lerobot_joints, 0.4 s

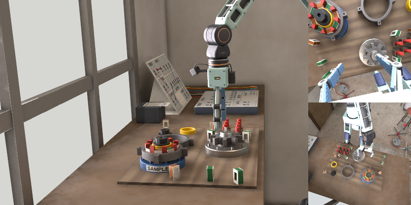R joints -19 32 15 107 -12 43 41, 435 246 128, 0 0 -100, 1 -100 0, 115. Torso joints 380. Base. Camera 272 1652 495, 26 -95 -20, -97 -25 -6
{"j1.pos": -19.1, "j2.pos": 31.8, "j3.pos": 15.4, "j4.pos": 107.1, "j5.pos": -12.1, "j6.pos": 42.6, "j7.pos": 40.7, "grip.pos": 83, "t1.pos": 380.1, "forward.pos": 0.0, "left.pos": 0.0, "turn_left.pos": 0.0}

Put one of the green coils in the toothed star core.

{"j1.pos": -30.7, "j2.pos": 42.3, "j3.pos": 15.0, "j4.pos": 87.7, "j5.pos": -12.8, "j6.pos": 51.5, "j7.pos": 48.4, "grip.pos": 41, "t1.pos": 380.1, "forward.pos": -0.1, "left.pos": 0.0, "turn_left.pos": 0.0}
